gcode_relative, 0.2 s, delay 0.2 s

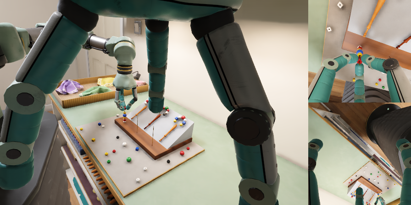R 330 -170 360, 0 0 -100, -57 82 0, 142, tips 0 -82 147, 71 41 147, -71 41 147. L 404 419 109, 0 0 -100, 95 -32 0, 9, tips 0 12 146, 11 -5 147, -11 -7 147. Base. Camera 299 -282 448, 29 87 -41, 95 -29 7

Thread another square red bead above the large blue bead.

T2 G91 G1 X0.1 Y0.0 Z-0.7 A0.0 B0.0 C0.0 S0.0
